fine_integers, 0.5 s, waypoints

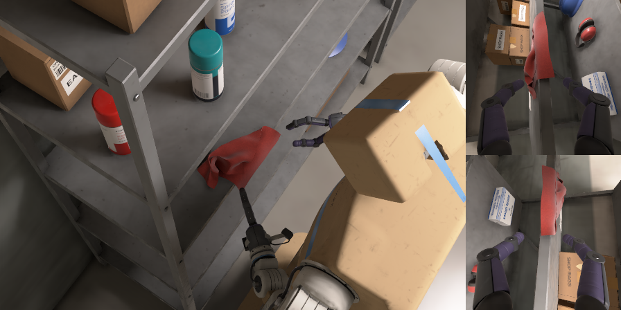R 307 -217 948, 75 61 -25, 28 5 96, 66, tips 0 -41 146, 0 41 147. L 311 14 950, 73 -65 -20, -25 2 -97, 65, tips 0 41 146, 0 -41 146. Camera 8 523 2578, 23 -34 -91, -83 -56 0
30657,-21654,94753,10769,19039,15779,6563,0,-4146,14628,0,4077,14705,31095,1449,95044,-10193,18932,-16471,6548,0,4144,14610,0,-4064,14638

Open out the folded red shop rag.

30588,-21885,93671,8733,18734,15625,6603,0,-4164,14630,0,4106,14707,30747,1355,93750,-8056,19307,-16174,6601,0,4166,14612,0,-4096,14641
